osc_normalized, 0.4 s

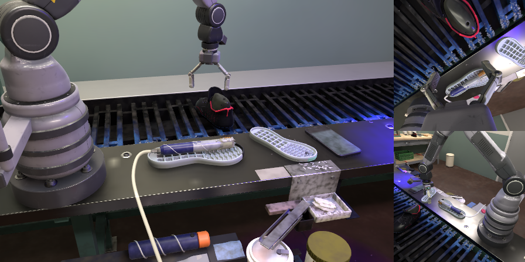R 396 177 157, 0 0 -100, 92 -38 0, 87. Camera 176 -671 495, 19 86 -48, 98 -21 1

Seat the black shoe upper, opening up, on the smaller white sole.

[0.134, 0.267, -0.003, -0.009, -0.010, 0.623, -1.00]
